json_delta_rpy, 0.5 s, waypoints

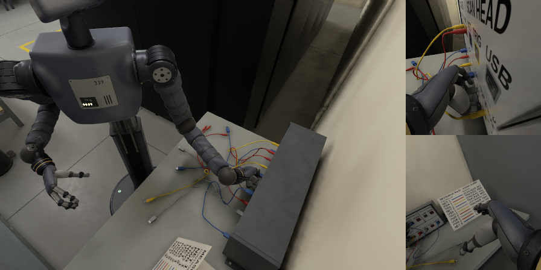R 315 -116 242, 22 86 -46, 97 -14 20, 96, tips 15 -12 123, 21 106 124, 4 106 125, -13 107 122, -28 104 102. L 351 579 60, 32 44 -84, 76 -64 -5, 15, tips 17 -26 107, 17 -68 107, 6 -43 74, -10 -41 66, -22 -39 59. Base. Camera 749 209 979, -62 16 -77, 22 98 3

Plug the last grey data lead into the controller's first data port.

{"right": {"thumb": {"thumb_x": -0.1, "thumb_y": 0.1, "thumb_z": 0.0}, "index": {"index_x": 0.0, "index_y": -0.1, "index_z": 0.0}, "middle": {"middle_x": 0.0, "middle_y": -0.1, "middle_z": 0.0}, "ring": {"ring_x": 0.0, "ring_y": -0.1, "ring_z": 0.0}, "little": {"little_x": 0.0, "little_y": -0.1, "little_z": 0.1}}, "left": {"position": {"x": -18.6, "y": -19.2, "z": -7.3}, "rotation": {"roll": -1.3, "pitch": -1.9, "yaw": -4.8}, "grip": 0.16, "thumb": {"thumb_x": 0.2, "thumb_y": 0.4, "thumb_z": -0.2}, "index": {"index_x": 0.4, "index_y": -0.4, "index_z": 0.2}, "middle": {"middle_x": 0.0, "middle_y": -0.1, "middle_z": 0.2}, "ring": {"ring_x": 0.0, "ring_y": 0.0, "ring_z": 0.3}, "little": {"little_x": 0.3, "little_y": 0.0, "little_z": 0.3}}}
